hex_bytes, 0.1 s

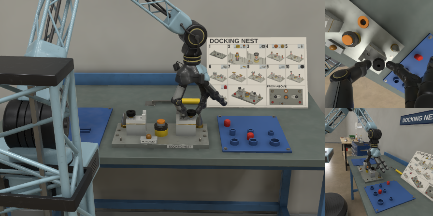R 95 647 1463, 0 100 0, 85 0 52, 38, tips 0 -32 176, 30 125 157, 0 29 178, -30 123 159. Base. Camera 750, 0 40 92, 100 1 0

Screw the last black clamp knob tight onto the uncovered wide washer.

8088028017FE8015B3BF2800800800800800800800800800800800800800800800
